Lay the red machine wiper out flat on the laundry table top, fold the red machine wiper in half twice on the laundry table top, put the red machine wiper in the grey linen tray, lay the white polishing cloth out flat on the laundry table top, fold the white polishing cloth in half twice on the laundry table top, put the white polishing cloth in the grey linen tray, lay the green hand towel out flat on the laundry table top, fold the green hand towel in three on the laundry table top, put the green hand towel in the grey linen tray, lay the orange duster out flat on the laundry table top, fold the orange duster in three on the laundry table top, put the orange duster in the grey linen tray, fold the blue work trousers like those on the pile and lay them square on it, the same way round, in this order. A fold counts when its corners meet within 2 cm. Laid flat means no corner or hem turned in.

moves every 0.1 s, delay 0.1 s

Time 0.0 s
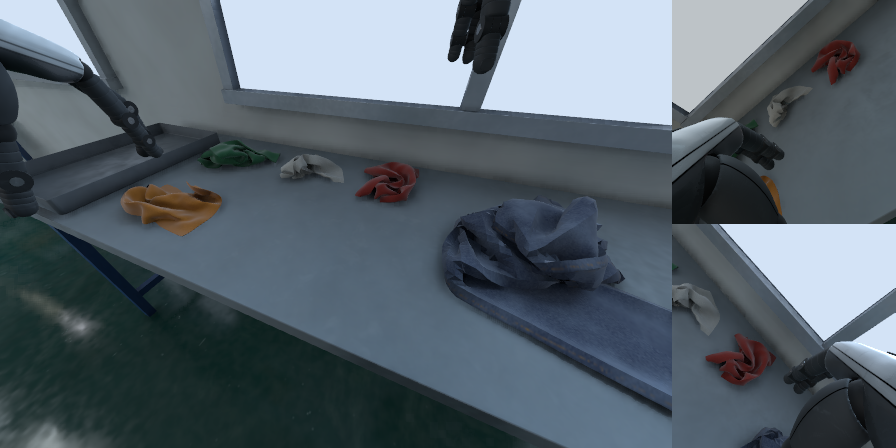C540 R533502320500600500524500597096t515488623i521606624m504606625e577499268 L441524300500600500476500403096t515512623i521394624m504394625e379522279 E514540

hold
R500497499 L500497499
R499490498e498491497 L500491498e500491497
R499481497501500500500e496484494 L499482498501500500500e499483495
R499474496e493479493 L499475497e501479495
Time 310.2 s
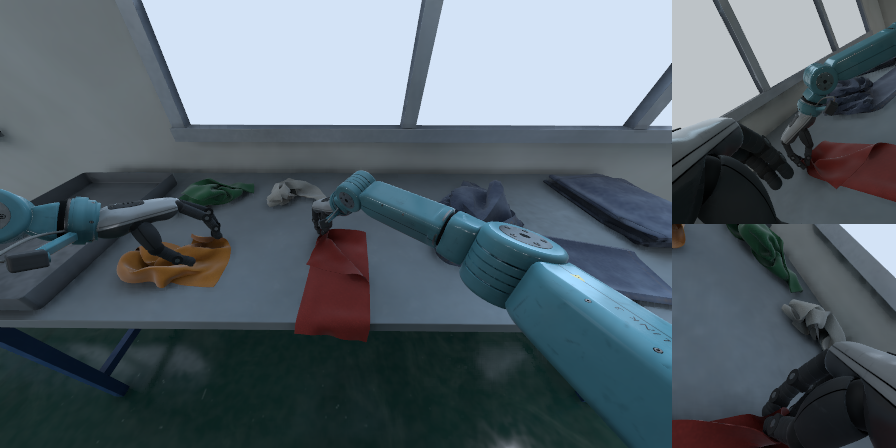C540 R491609373496600505442493581000t517544623i524554625m504548623e557558299 L438572321546589506446534423047t515484624i521423625m504423625e365541240 E500540

R500500500501500500500i496481492
Rt502523489
hold
hold
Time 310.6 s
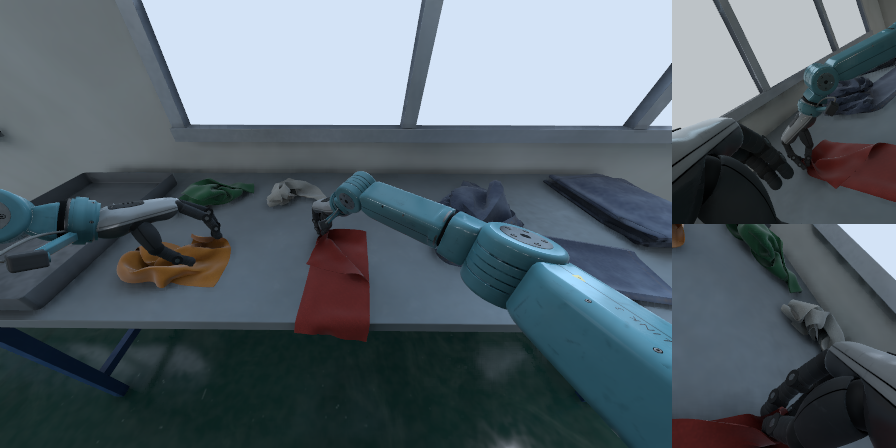C540 R491609373496600506442493581000t519544623i527553626m504548623e558558299 L438572321546589506446534423047t515484624i521423625m504423625e365541240 E500540

Rt500524488m500494497
hold
Ri492483492 L501501500t500501500i500499500m500499500
R499500502501500501500t499516493i493487494m501498499 L508508499499501502500
R497500504502500502500t497504498i493494497m501503500 L516516498497502504500t500502500i500498500m500498500
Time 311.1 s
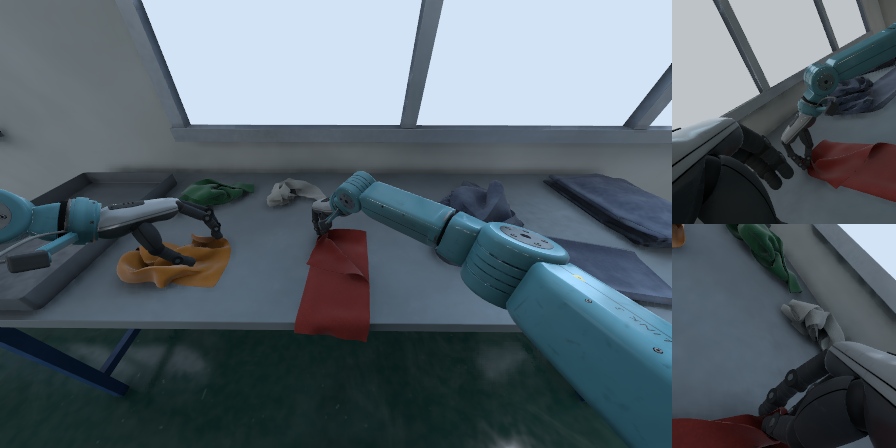C540 R491609373496600506442493581000t519544623i529552625m504548623e558558299 L439573321546589506446534423047t515484624i521422625m504422625e365541240 E500540

R497501505503500503500t497490501i493506500m500512502 L520520497496503505500
R497501505503500503500t498493501i497501499m500507502 L520520497496504505500i500498500m500498500
R497500506503500502500t498487501i497506499m500512501 L520519497496504505500e506499520
R495500506504500502500t499485500i498512499m500515500 L520519497496503505500
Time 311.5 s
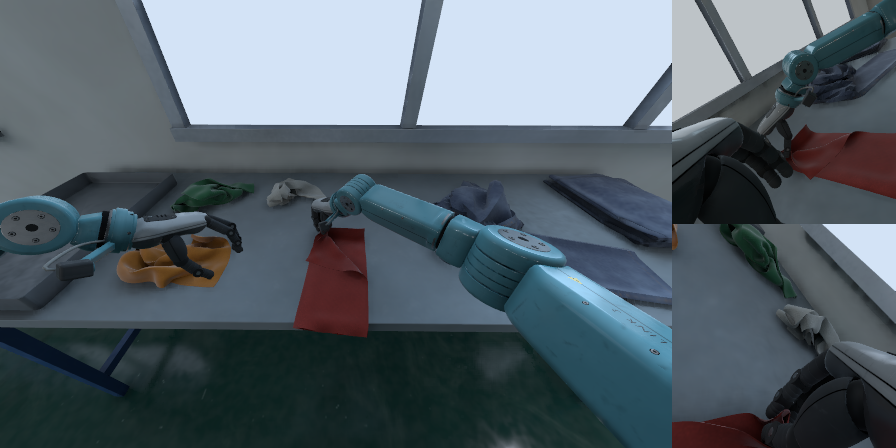C540 R489609375492599511443487581007t515536624i521557625m504558625e557559299 L448582320539592498439524424051t515486624i521420625m504420625e368542248 E500540

R494499508505502503500t500484500i499516500m500514500 L519517498497503505500
R493499510506503504500t500490500m500509500 L518517499497503504500
R491498511507503505500i501505500 L518515500497502504500
R492496509507504505500i501501500 L518515500497502504500
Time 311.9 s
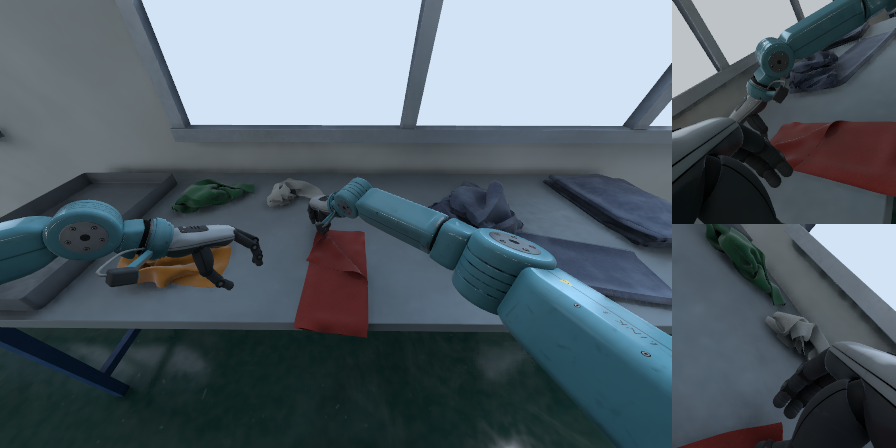C540 R486609379488598518446479581035t515522624i520572625m504572625e555560298 L454589319533594493435517426051t515486624i521420625m504420625e370542255 E500540

R502487503506505505500t500497500i501503500m500503500 L521514500497502504500
R511477497504506505500 L524514500497503504500
R517472493503506505500t500495500i500505500m500505500 L526514499498503504500e516499526
R517474489503506505500e535497500 L526514499498503504500
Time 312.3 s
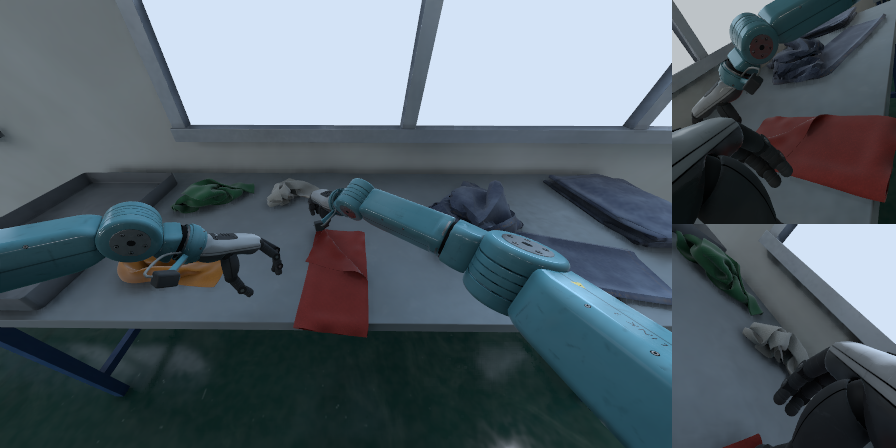C540 R489600380482595527455468583043t515518624i521576625m504576625e563561298 L465596319526596487431509428051t515486624i521420625m504420625e376543267 E500540

R520483478503506505500 L525512500498503503500
R524492466503506506500 L526511500499503503500
R526497460504506506500 L527510500499503502500
R526498460504506506500 L526509500499503502500
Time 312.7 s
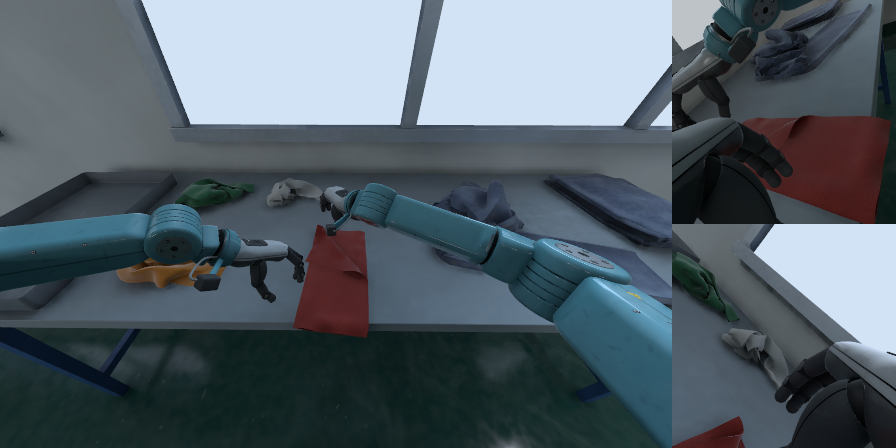C540 R497595369478592533464461585047t515516624i521578625m504578625e576563296 L474599318522596484428505431051t515486624i521420625m504420625e382543274 E500540

R525499460504507505500 L526509500499503502500
R524499459504507505500 L526510500499503502500
R525499459503506505500e531514476 L526511500499503502500
R524500461503506505500e529511476 L524511500499503502500
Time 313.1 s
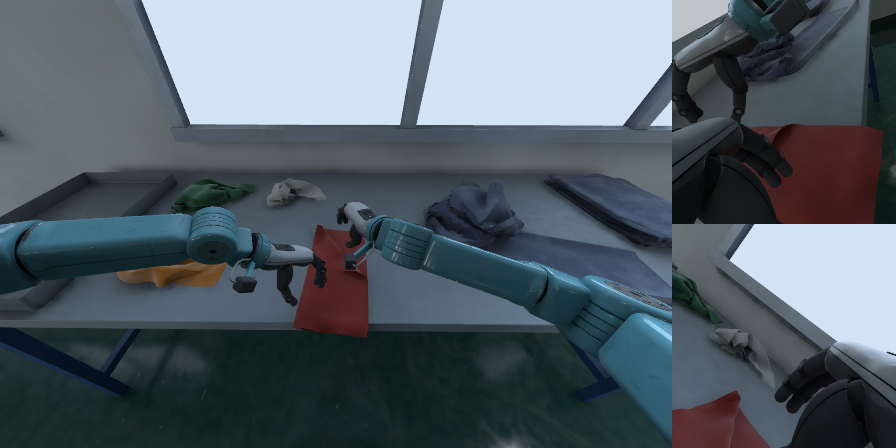C540 R508593351474587542478452585047t515516624i521578625m504578625e595573284 L487604318518596481425501434051t515486624i521420625m504420625e393546285 E500540

R516507470502504503500 L516509500
R506515479 L507507500
R500520484 L501506500
R499520485 L500507499
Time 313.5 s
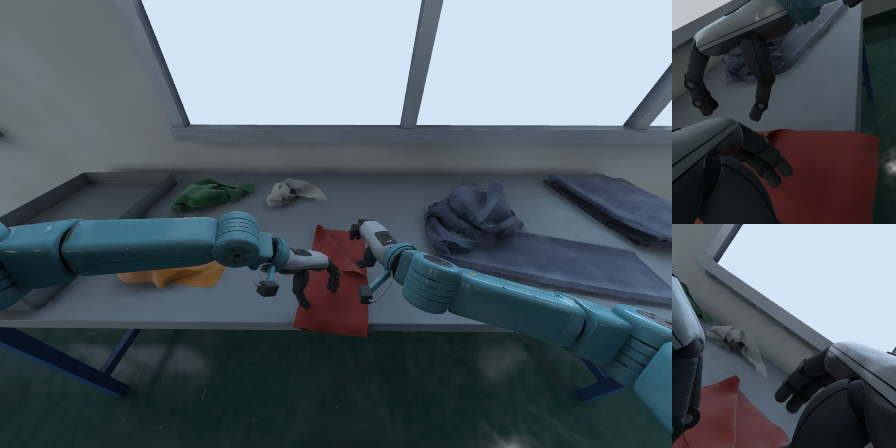C540 R513597341473585545482449584047t515516624i521578625m504578625e600577278 L491607318516597480423500436051t515486624i521420625m504420625e397547288 E500540

R500519485 L501507500e501500501
R500518487 L501507500
R500514494 L500505501
R500509501 L499504500
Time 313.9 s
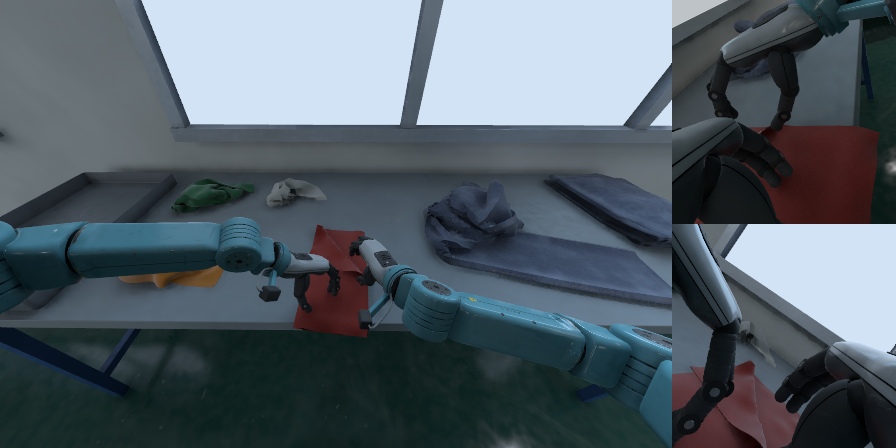C540 R513605335473585545482450585047t515516624i521578625m504578625e601582273 L491610318517597480424500436051t515486624i521420625m504420625e398548288 E500540

R500506504 L499503500
R501506504 L500503499
L500503499
R500501502
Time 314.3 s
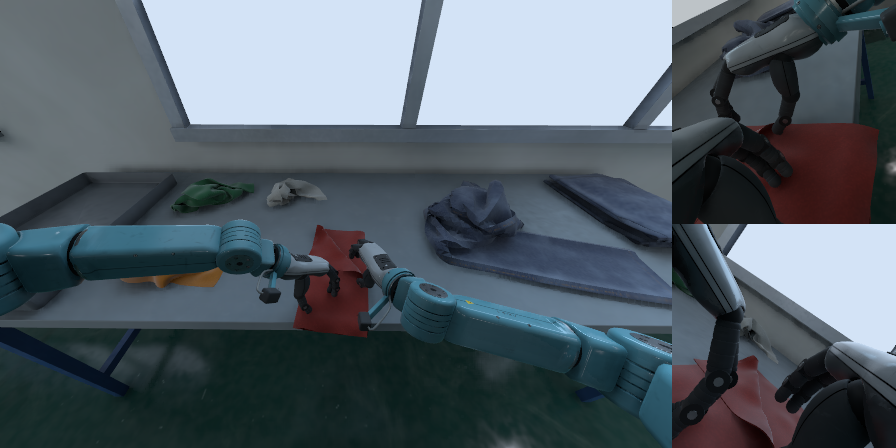C540 R513607337473585545482450585047t515516624i521578625m504578625e601583273 L491611318517597481424501436051t515486624i521420625m504420625e398548288 E500540

R500500501
hold
hold
R500501502
R500501505 L499503500m500500501
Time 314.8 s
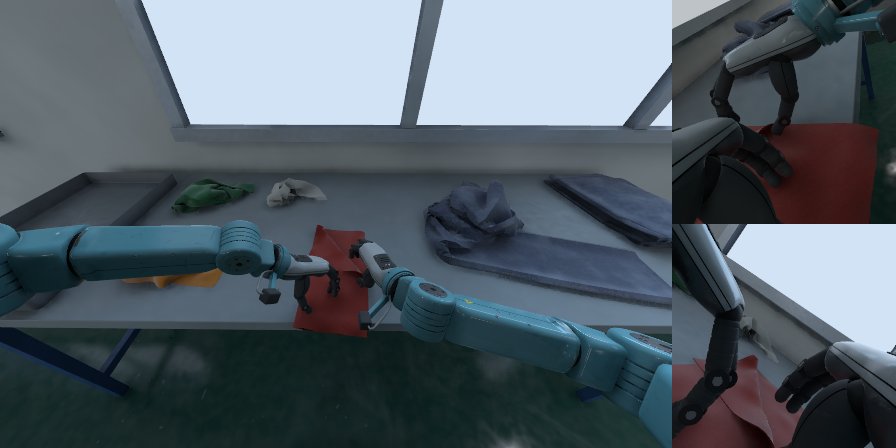C540 R513607337473585545482450585047t515516624i521578625m504578625e601583273 L491611318517597481424501436051t515486624i521420625m504420625e398549288 E500540

R500501507e500496503 L499504500
R500501507
R501501509
R501500512
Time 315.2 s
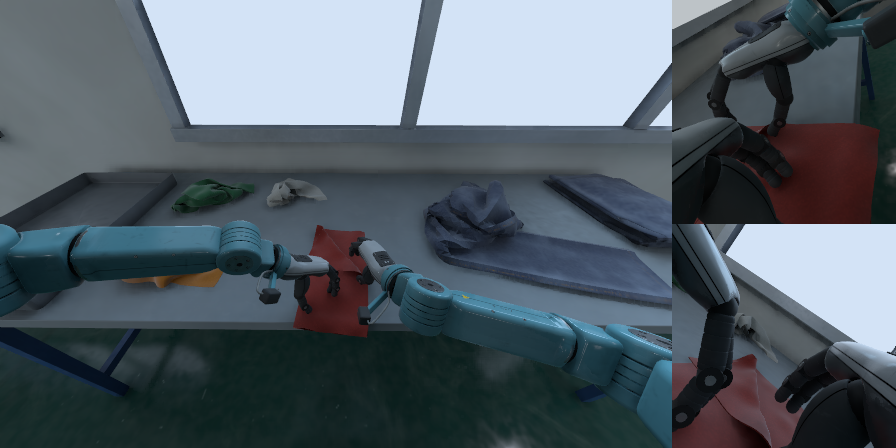C540 R513608340473585545482450585047t515516624i521578625m504578625e601582274 L491611319517597481423501436051t515486624i521420625m504420625e398549288 E500540

R500499514
R500500514 L499504499
R500501513 Lm499499501
R500500512
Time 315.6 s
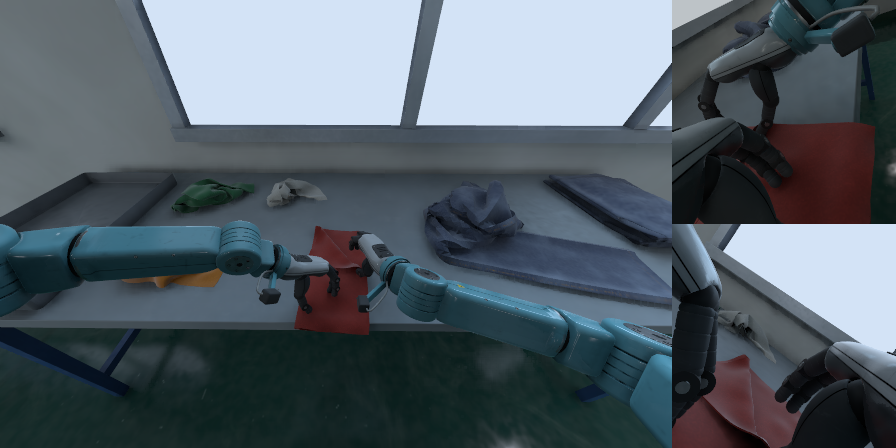C540 R513608345473585544482450585047t515516624i521578625m504578625e599581276 L491611319518597481423501436051t515486624i521420625m504420625e398549288 E500540

R500499512
R500499513
R500499513 Lm500498501
R500498513
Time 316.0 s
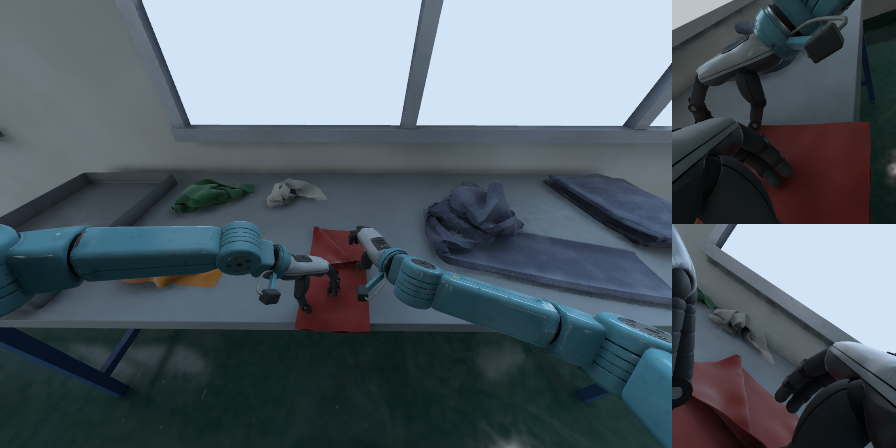C540 R513607351473585544482450585048t515515624i521578625m504578625e598580278 L491611319518597481423501436051t515486624i521420625m504420625e398549288 E500540

R499498513e497494507
R500499513
R500499515
R500499516
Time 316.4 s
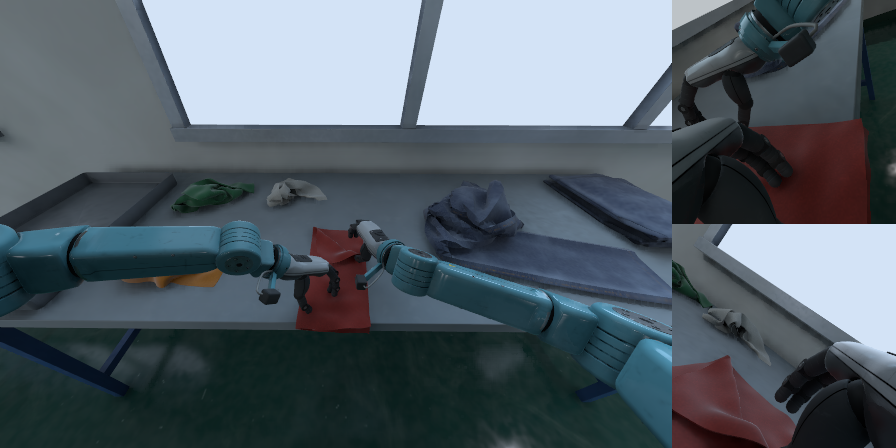C540 R513607356473585545482450585048t515515624i521578625m504578625e596578280 L491611319518597481423501436051t515486624i521420625m504420625e398549288 E500540

R501500518
R501500518
R500500518 Lm499499502
R500500518
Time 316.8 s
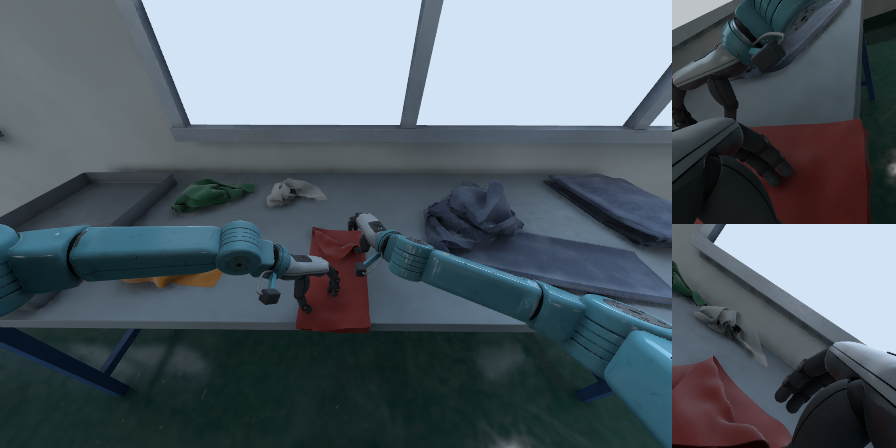C540 R513606363473585544482450585048t515515624i521578625m504578625e594577283 L491611319517597481423501436051t515486624i521420625m504420625e398549288 E500540

R501500518
R501499518 Lm499498501
R502500519e493492508
R502500521
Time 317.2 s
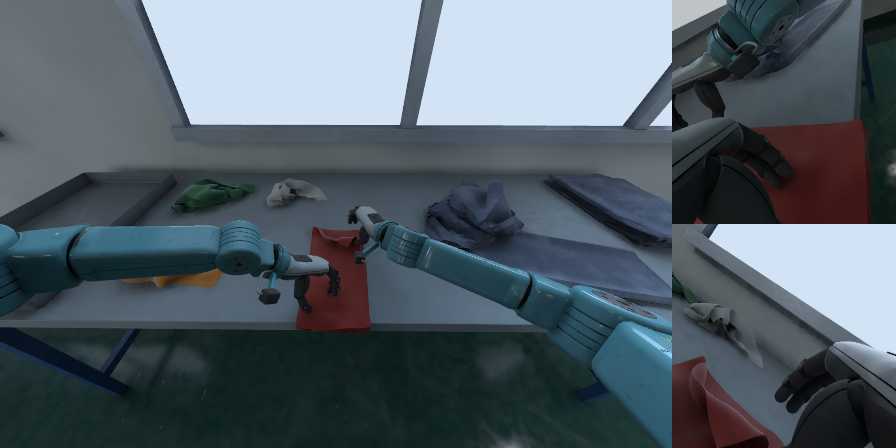C540 R513606372473585545482450585048t515515624i521578625m504578625e590575286 L491611319518597481423501436051t515486624i521420625m504420626e398549288 E500540

R503500521
R505501520
R505501520
R504501521
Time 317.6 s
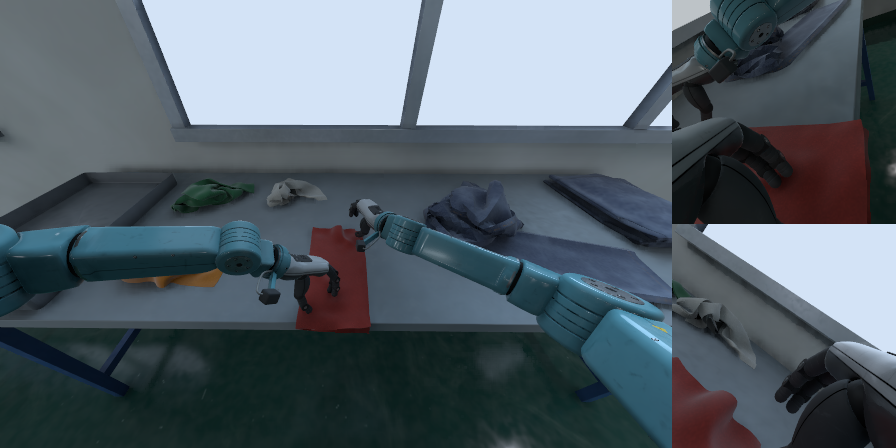C540 R515607380473585544482450585048t515515624i521578625m504578625e587573288 L491611319518597481423501436051t515486624i521420625m504420626e398549288 E500540

R504500521
R504500520
R503500513
Lm500498500
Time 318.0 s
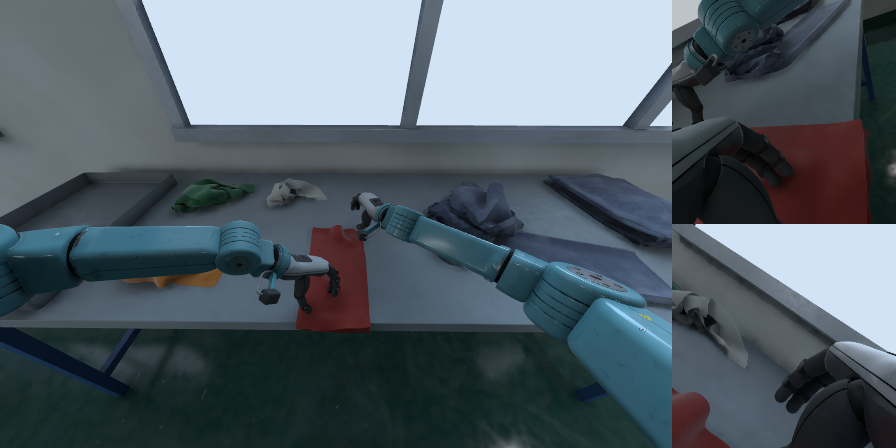C540 R516606388473585545482450585048t515515624i521578625m504578625e583570291 L491611319518597481423501436051t515486624i521420625m504420626e398549288 E500540

hold
R500500500
Lm499498501
R497496500
R491490500
R486484500
